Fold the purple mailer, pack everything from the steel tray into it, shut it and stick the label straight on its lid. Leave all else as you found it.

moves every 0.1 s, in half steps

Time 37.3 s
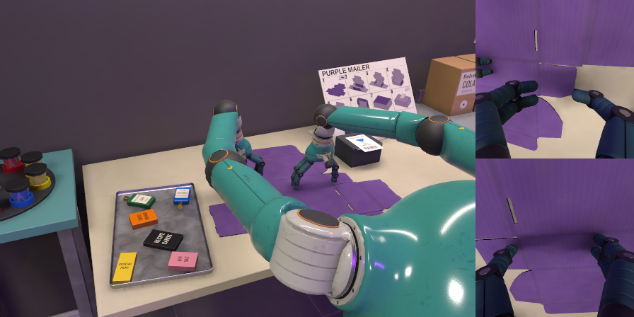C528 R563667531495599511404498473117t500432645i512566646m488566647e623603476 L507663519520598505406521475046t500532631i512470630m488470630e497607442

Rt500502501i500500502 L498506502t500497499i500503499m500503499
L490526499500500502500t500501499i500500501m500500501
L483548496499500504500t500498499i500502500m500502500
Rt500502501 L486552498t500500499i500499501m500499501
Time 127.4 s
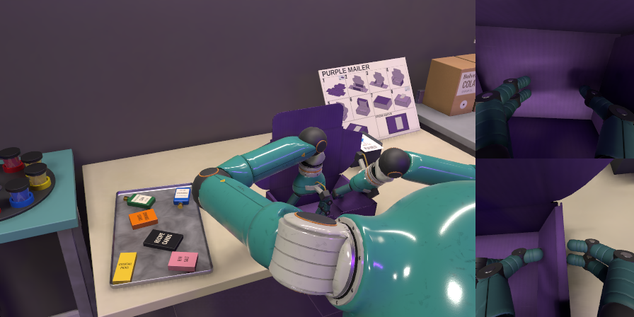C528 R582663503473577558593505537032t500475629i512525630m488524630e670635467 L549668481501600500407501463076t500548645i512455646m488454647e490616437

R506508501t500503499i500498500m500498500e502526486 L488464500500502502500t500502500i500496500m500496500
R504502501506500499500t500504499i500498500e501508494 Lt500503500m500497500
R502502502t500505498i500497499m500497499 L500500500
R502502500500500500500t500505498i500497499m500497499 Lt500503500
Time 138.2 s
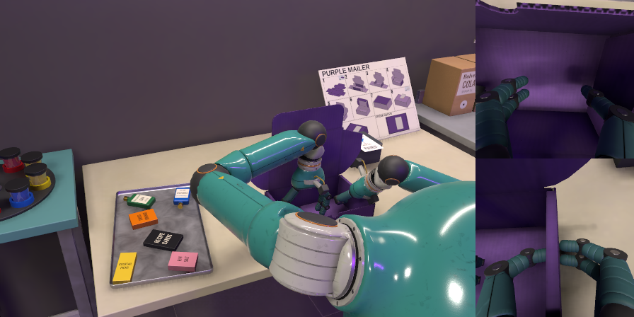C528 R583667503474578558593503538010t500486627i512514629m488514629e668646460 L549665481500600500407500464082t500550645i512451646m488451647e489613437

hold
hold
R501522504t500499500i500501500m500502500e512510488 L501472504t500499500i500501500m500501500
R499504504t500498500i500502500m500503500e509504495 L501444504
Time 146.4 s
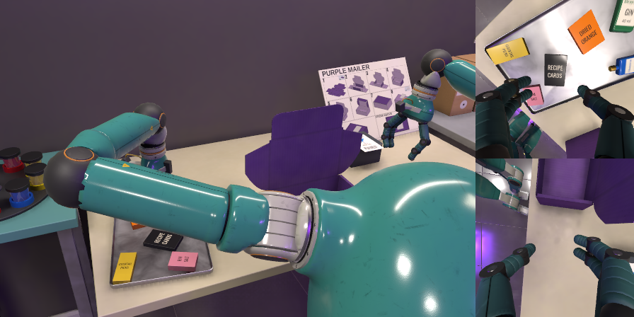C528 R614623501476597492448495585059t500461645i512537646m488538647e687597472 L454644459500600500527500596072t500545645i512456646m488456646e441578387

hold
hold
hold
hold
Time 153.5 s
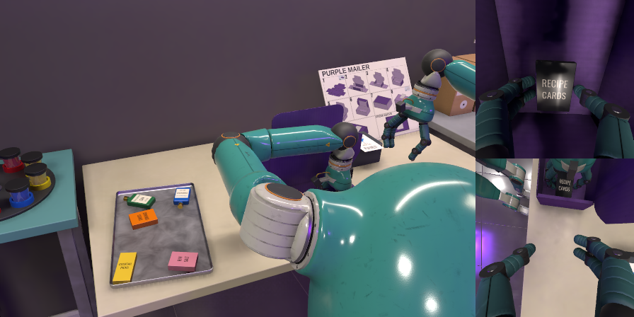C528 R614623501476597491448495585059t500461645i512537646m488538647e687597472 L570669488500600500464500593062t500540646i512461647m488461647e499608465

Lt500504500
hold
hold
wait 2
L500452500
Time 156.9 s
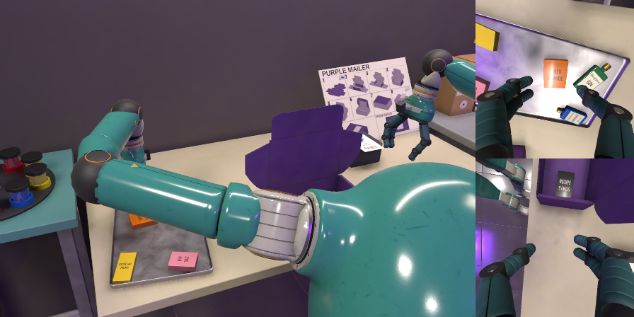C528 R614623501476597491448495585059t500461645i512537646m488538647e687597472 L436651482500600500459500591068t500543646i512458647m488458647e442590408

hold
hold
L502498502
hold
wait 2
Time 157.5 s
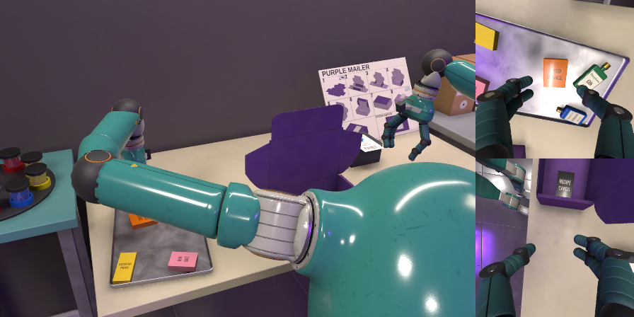C528 R614623501476597491448495585059t500461645i512537646m488538647e687597472 L436650482500600500459500591068t500543646i512458647m488458647e442590408

L498544500
L496584503
L496588501
L498568500
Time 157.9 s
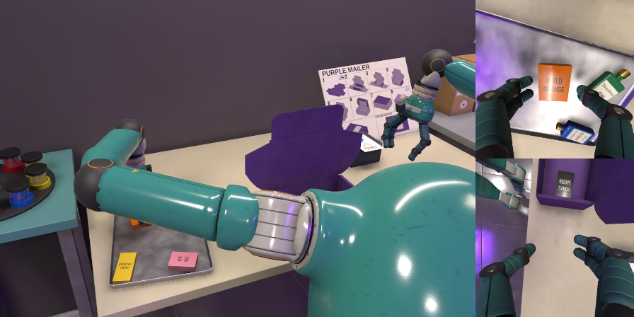C528 R614623501476597491448495585059t500461645i512537646m488538647e687597472 L436666482500600500459500591068t500543646i512458647m488458647e442595409

L500538500
L500512500
hold
Lt500496500i500504500m500504500
Lt500489500i500511500m500511500
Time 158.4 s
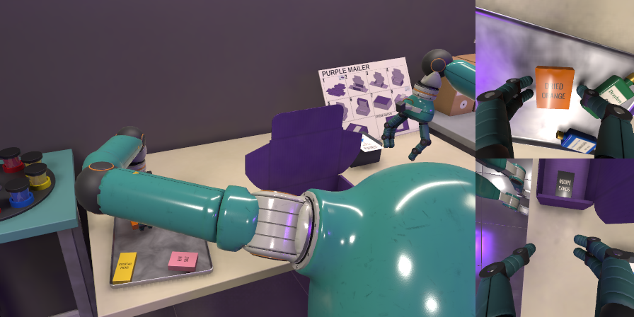C528 R614623501476597491448495585059t500461645i512537646m488538647e687597472 L436669482500600500459500591067t500543646i512459647m488459647e442597409

Lt500495500i500503500m500503500
Li500502500m500502500
Lt500499500i500501500m500501500
Lt500491499i500507499m500507499
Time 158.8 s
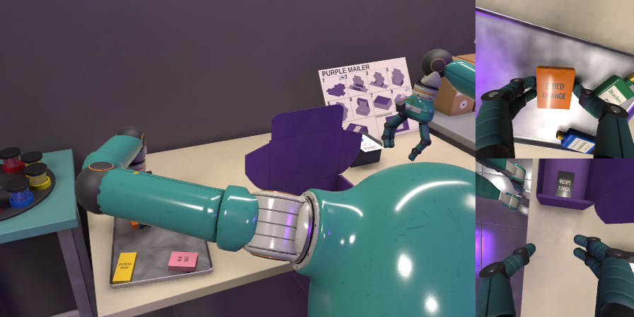C528 R614623501476597491448495585059t500461645i512537646m488538647e687597472 L436669482500600500459500591055t500536646i512465647m488464647e442597409

Lt500497500i500503500m500504500
Lt500496499i500503499m500503499
Lt500490498i500508499m500508499
Lt500484496i500512498m500512498
Lt500484496i500512498m500513498
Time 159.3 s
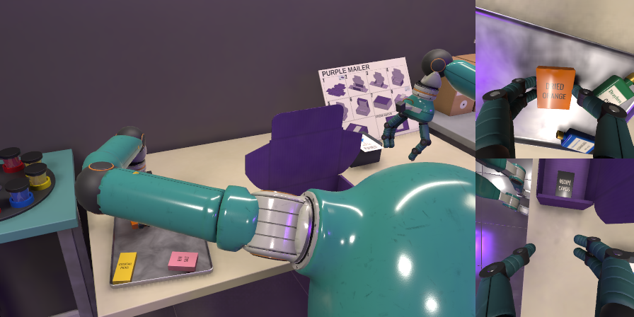C528 R614623501476597491448495585059t500461645i512537646m488538647e687597472 L436669482500600500459500591050t500533645i512467646m488467647e442597409

Lt500483496i500514497m500514497
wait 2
Lt500484497i500512498m500513498
hold
Lt500485497m500512498
hold
Lt500486497i500511498m500511498
hold
Lt500487497
L500492498
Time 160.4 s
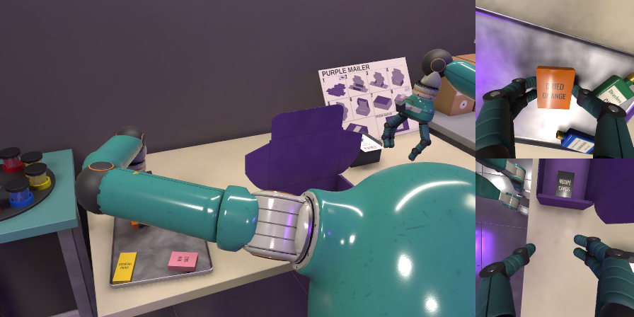C528 R614623501476597491448495585059t500461645i512537646m488538647e687597472 L436669482500600500459500591050t500533645i512467646m488467647e442597409

L502456498i500510498
L512414496
L539394487
L567398476
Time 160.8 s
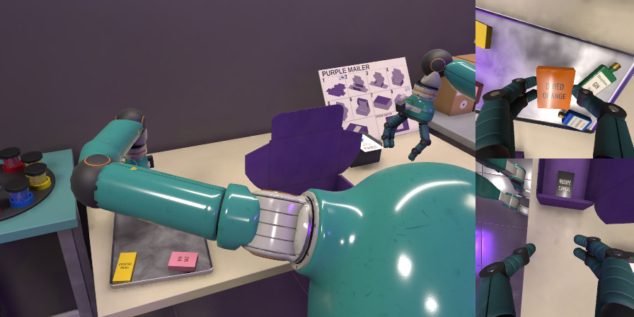C528 R614623501476597491448495585059t500461645i512537646m488538647e687597472 L439653481500600500459500591050t500533645i512467646m488467647e441591406

L597426468498502500500
L618456465
L628478464500502500500
L632490463500504500500e503490506
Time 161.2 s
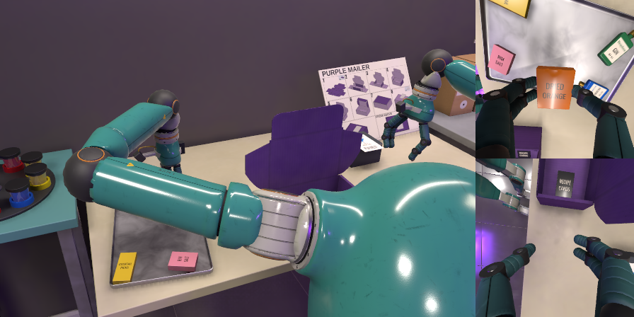C528 R614623501476597491448495585059t500461645i512537646m488538647e687597472 L463642474500600501460499592050t500533645i512467646m488467647e441586403

L632494463e505498522
L632496465498502498500e507506537
L632498465498502498500
L635496467
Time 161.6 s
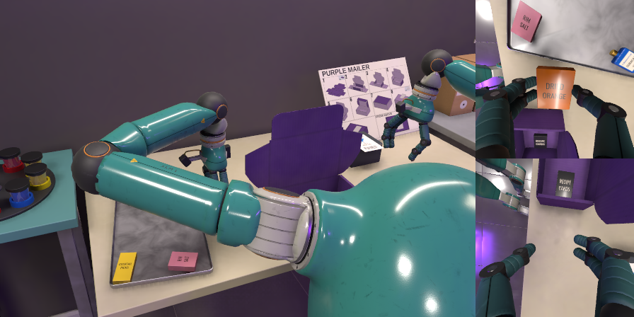C528 R614624501476597491448495585059t500461645i512537646m488538647e687597472 L492641466500600500462500593050t500533645i512467646m488467647e443586410

L636496479500502500500
L635498497
L633500524500502498500e574522627
L627504545e592514622
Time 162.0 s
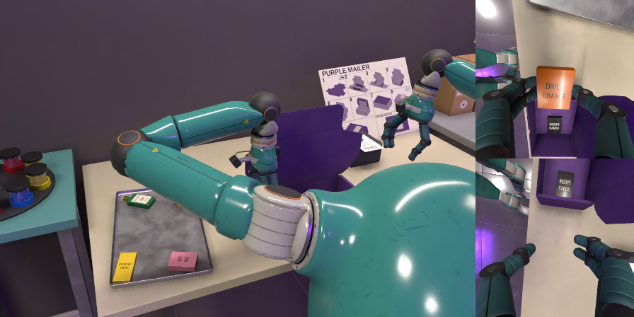C528 R614623501476597491448495585059t500461645i512537646m488538647e687597472 L521640465500600500463499593050t500533645i512467646m488467647e454591435

L619508560
L608520564
L576552550
L543580530
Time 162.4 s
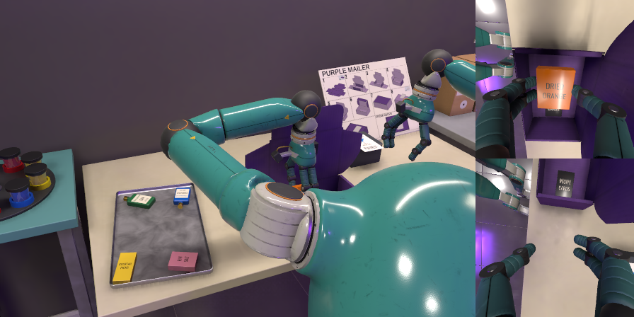C528 R614624501476597491448495585059t500461645i512537646m488538647e687597472 L544646477500600500464500593050t500533645i512467646m488467647e474596454

L516596514
L503596504
L498580500
L498558500500500500500t500490498i500508499m500508499
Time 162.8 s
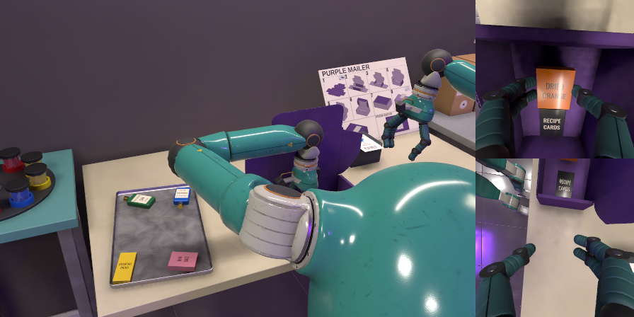C528 R614623501476597491448495585059t500461645i512537646m488538647e687597472 L546665479500600500464500593050t500533645i512467646m488467647e476607454

L498530502t500497500i500503500m500503500
L500510500t500501500i500499500m500499500
Lt500502500i500498500m500498500
Lt500503500i500497500m500497500
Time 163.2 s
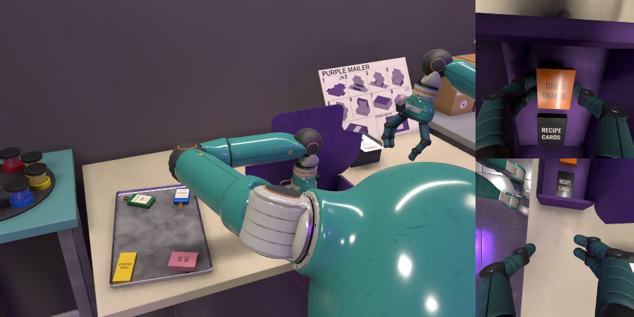C528 R614623501476597492448495585059t500461645i512537646m488538647e687597472 L546669479500600500464500593054t500536646i512465647m488465647e476609454

Lt500503500i500496500m500496500
Lt500505500i500495500m500495500
hold
hold
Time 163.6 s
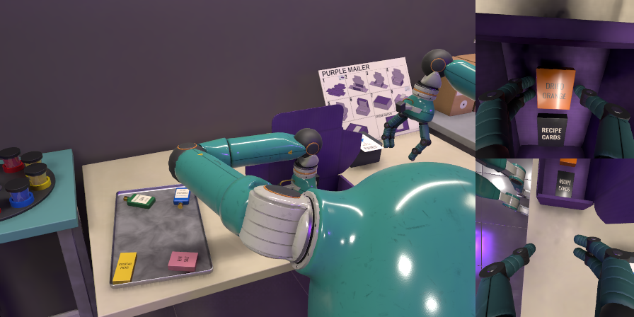C528 R614623501476597491448495585059t500461645i512537646m488538647e687597472 L546669479500600500464500593063t500541646i512461647m488461647e476609454

hold
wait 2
L500450500
L498400498
L491380495500498500500e490428499
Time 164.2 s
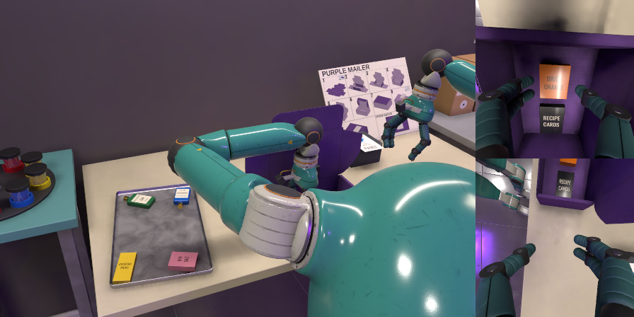C528 R614623501476597491448495585059t500461645i512537646m488538647e687597472 L545658479500600500464500593064t500541646i512460647m488460647e475604455

L478392487500492500500t500502500i500498500m500498500
L441428468500476500500
L402468449500460500500t500503500i500497500m500497500
L381492440498450500500
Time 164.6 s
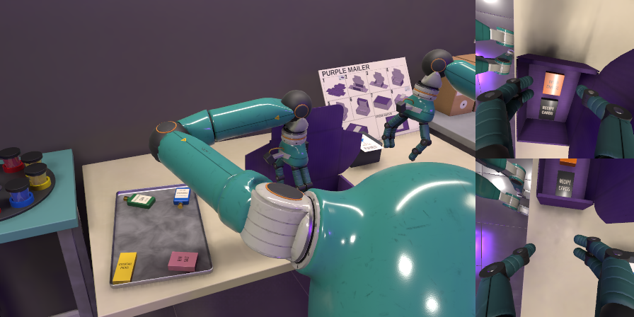C528 R614624501476597491448495585059t500461645i512537646m488538647e687597472 L533642473500600501448499586068t500543646i512458647m488458647e464594446

L379502440498450500500t500503500i500497500m500497500
L379506440500450500500
L378506438500450500500t500503500i500497500m500497500
L378506438498450500500t500502500
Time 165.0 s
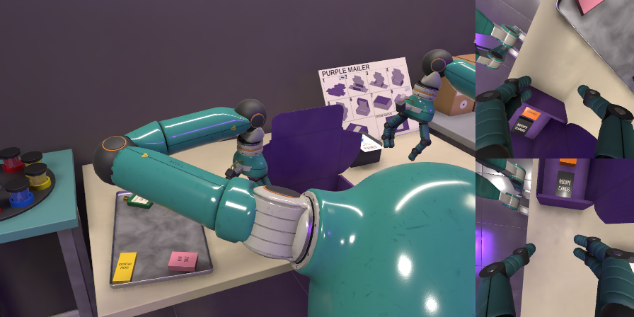C528 R614623501476597491448495585059t500461645i512537646m488538647e687597472 L507643459500600501420500560073t500546646i512456647m488456647e445588417

L380506438498450500500t500502500i500497500m500497500
L380504438500450500500
L383510440500450500500t500502500
L395530444498452500500e525440387
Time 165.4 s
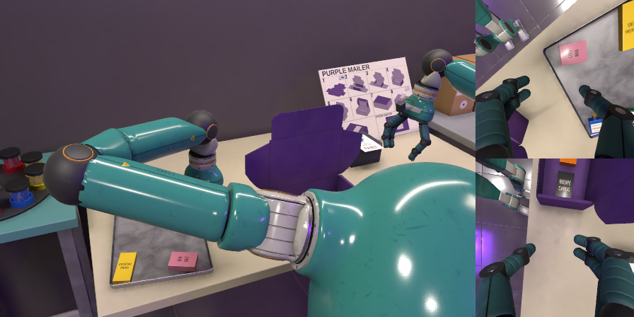C528 R614623501476597491448495585059t500461645i512537646m488538647e687597472 L481644446500600500404500527078t500548646i512453647m488453647e442574383

L415546453498456500500t500501500e521462420
L450532473500474500500
L483510492
L498500500500498502500
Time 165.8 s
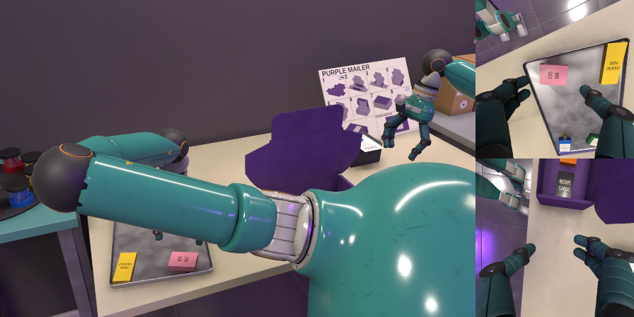C528 R614623501476597491448495585059t500461645i512537646m488538647e687597472 L469650439501600500400501506079t500549646i512453647m488453647e446569372

hold
L500500500
L500508500
L502544500500502500500
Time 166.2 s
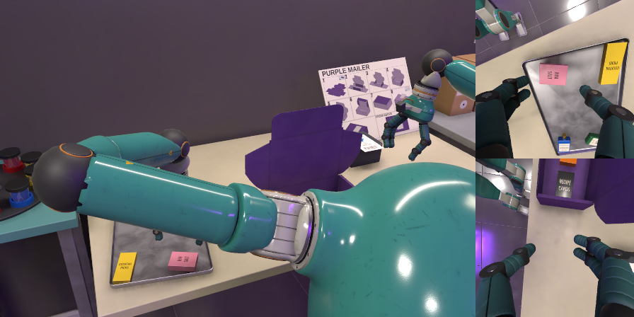C528 R614623501476597491448495585059t500461645i512537646m488538647e687597472 L469651439500600500400500506079t500549646i512453647m488453647e446569373

L504580501
L504584501500502500500
L502566500
L500538500
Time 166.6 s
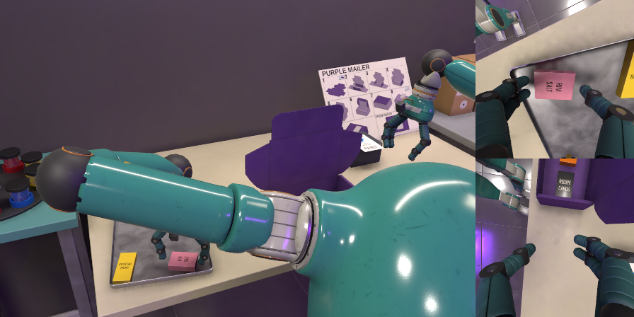C528 R614623501476597491448495585059t500461645i512537646m488538647e687597472 L470667439500600500400500507079t500549646i512453647m488453647e443574379

hold
hold
Lt500496500i500504500m500504500
Lt500489500i500511500m500511500
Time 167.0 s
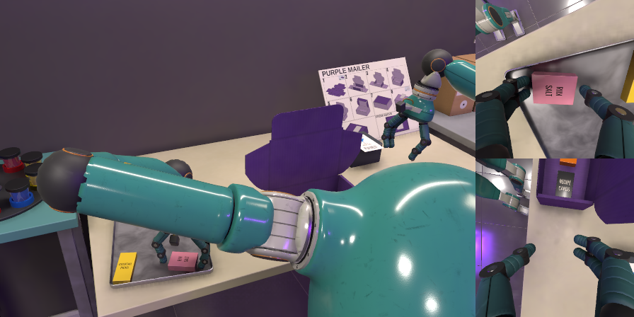C528 R614623501476597491448495585059t500461645i512537646m488538647e687597472 L470668439500600500400500507075t500547646i512455647m488454647e443574380

Lt500496500i500503500m500503500
Lt500490499i500508500m500508500
Lt500484497i500513498m500513498
Lt500482497i500514498m500514498
Lt500483497i500515498m500514498
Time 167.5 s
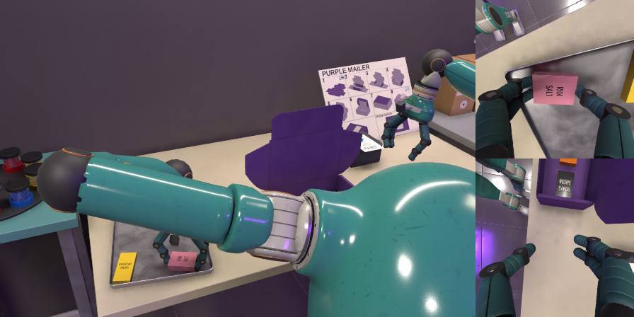C528 R614623501476597491448495585059t500461645i512537646m488538647e687597472 L470668439500600500400500507060t500538645i512461646m488461646e443574380

Lt500482497m500514498
Lt500483497
Lt500484497i500513498m500513498
hold
L500494500t500485498m500512499
L502458500i500512499
L506418501500504500500
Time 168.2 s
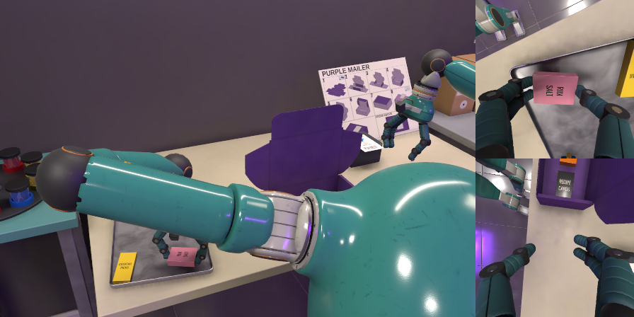C528 R614623501476597491448495585059t500461645i512537646m488538647e687597472 L470662440500600500400500507060t500539645i512462646m488462647e443573378

L524394511500516500500
L546394524500526500500
L576424540498534500500
L600458553498538500500
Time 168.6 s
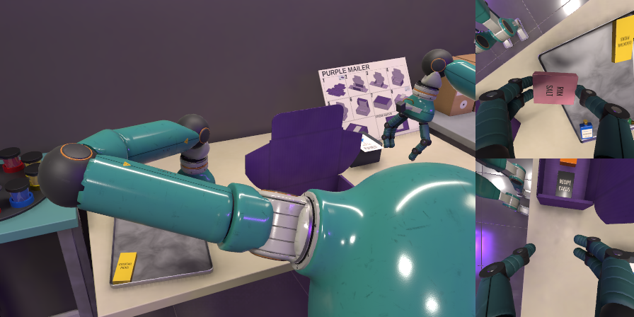C528 R614623501476597492448495585059t500461645i512537646m488538647e687597472 L483644446500600500404500528060t500539645i512462647m488462647e443573381

L613484559498538500500e484570646
L619494558500536500500e508562660
L621496558500536500500
L621498558500536500500
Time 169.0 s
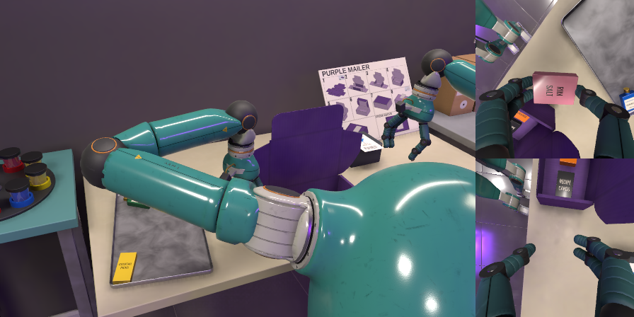C528 R614623501476597492448495585059t500461645i512537646m488538647e687597472 L508642459500600500415500553060t500539645i512462647m488462647e444587414

L619498556500534500500
L619498556500536498500
L619498556500536498500e595514616
L621498556500536500500
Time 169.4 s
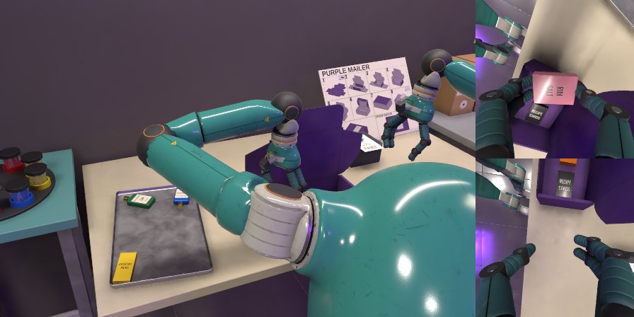C528 R614623501476597491448495585059t500461645i512537646m488538647e687597472 L534642471500600499432500573060t500539645i512462647m488462647e462593444

L619496556502536500500
L619498556502536498500
L617500556502534498500
L612506553500534500500
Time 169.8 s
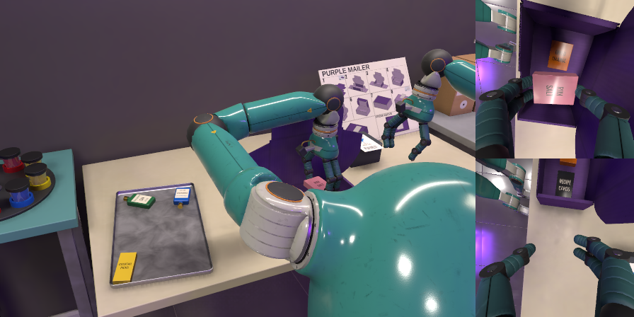C528 R614623501476597491448495585059t500461645i512537646m488538647e687597472 L559642483500600500454500589060t500539645i512462647m488462647e486595461

L588534540500526500500
L556566526502516498500
L526586514502508498500
L507588507
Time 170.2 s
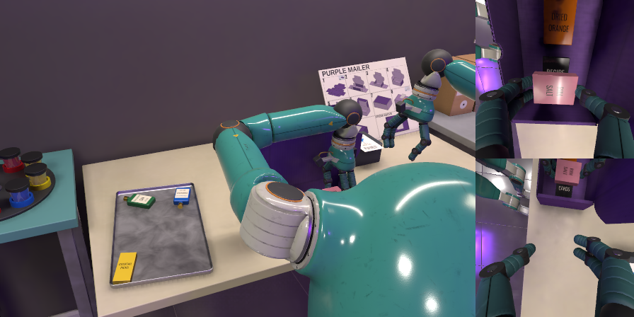C528 R614623501476597491448495585059t500461645i512537646m488538647e687597472 L570656488499600499464500593060t500539645i512462647m488462647e500601466

L498574502
L498554500t500489498i500509499m500508499
L500528500t500496500i500503500m500503500
L500510500t500501500i500499500m500499500
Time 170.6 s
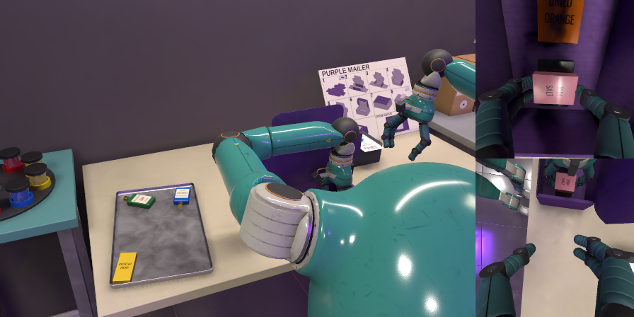C528 R614623501476597491448495585059t500461645i512537646m488538647e687597472 L570666488500600500464500593062t500539646i512461647m488461647e500607465

Lt500502500i500498500m500498500
Lt500503500i500497500m500497500
Lt500504500i500496500m500496500
Lt500506500i500495500m500495500
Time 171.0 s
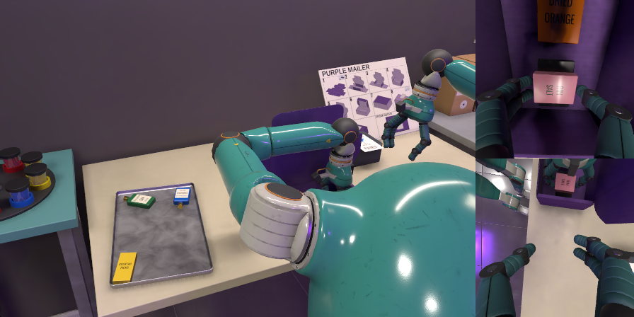C528 R614623501476597491448495585059t500461645i512537646m488538647e687597472 L570666488500600500464500593069t500543646i512458647m488458647e500608465

hold
hold
Lt500501500
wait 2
L500452500
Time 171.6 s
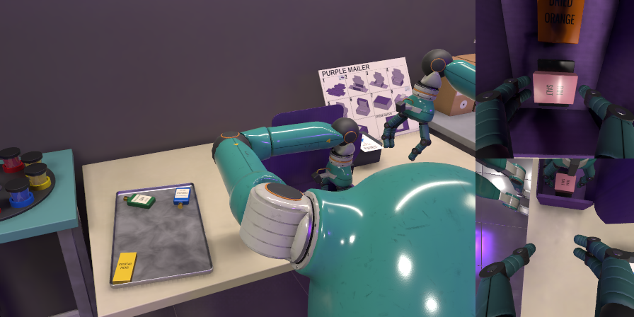C528 R614623501476597491448495585059t500461645i512537646m488538647e687597472 L570666488500600500464500593075t500547646i512455647m488455647e500608465

L498406498
L487388492
L469400482t500499500
L434434465i500501500m500501500
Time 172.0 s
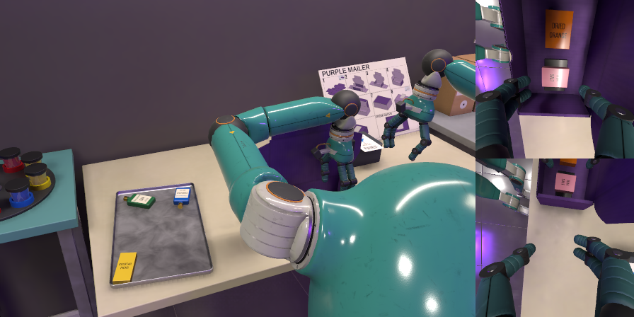C528 R614623501476597491448495585059t500461645i512537646m488538647e687597472 L567645487500600500464500593075t500547646i512455647m488455647e497596465

L402470449
L387490441500500500500t500496500i500503500m500503500
L384498439t500500499i500500499m500500499
L384500439t500496500i500503500m500503500e388492421
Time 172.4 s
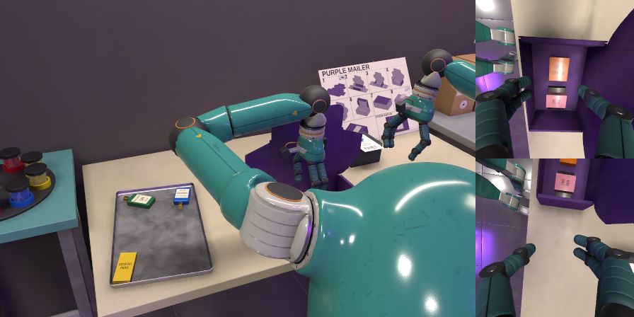C528 R614623501476597491448495585059t500461645i512537646m488538647e687597472 L544640475500600501464499593071t500544645i512456647m488456647e474595454

L384500439t500499500i500501500m500501500
L383498442498494500500t500500501
L381500446498484500500t500501500i500499500
L380504452498472500500
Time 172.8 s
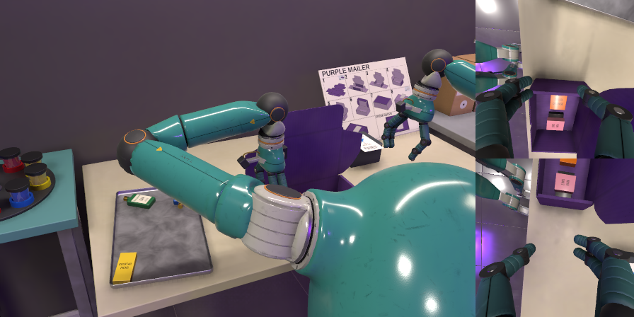C528 R614623501476597491448495585059t500461645i512537646m488538647e687597472 L519640462501600501459500591070t500544646i512457646m488457647e452592431

L379506460498462500500
L376506467498452500500
L375506469498444500500
L375508473500440500500
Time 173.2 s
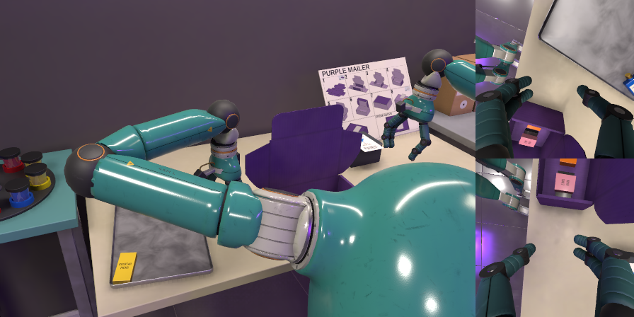C528 R614623501476597491448495585059t500461645i512537646m488538647e687597472 L492641454501600500430501571070t500544645i512457646m488457647e441583400

L375508473500440500500
L375508473500440500500
L375508475500440500500
L377512475500442502500e518470443
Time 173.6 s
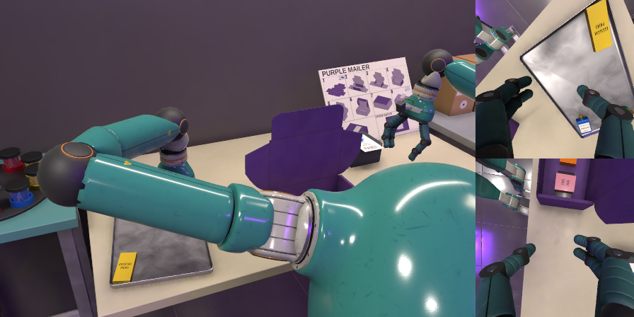C528 R614623501476597491448495585059t500461645i512537646m488538647e687597472 L465643449501600500406501533070t500544645i512457646m488457647e444571378

L381518474500444502500
L391532475500452500500
L410542476500462500500
L447530485500478502500
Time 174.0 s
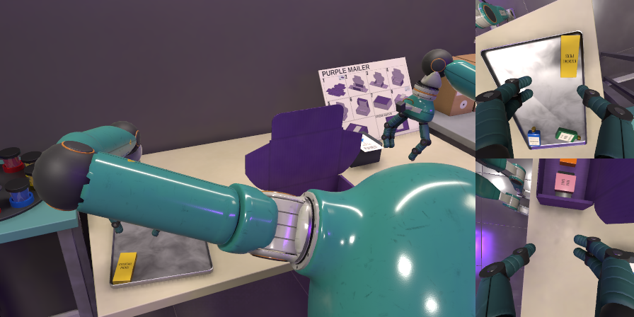C528 R614623501476597491448495585059t500461645i512537646m488538647e687597472 L442649443501600500400501498070t500544645i512457646m488457647e446568372

hold
L500500500
hold
L500500502500500500500
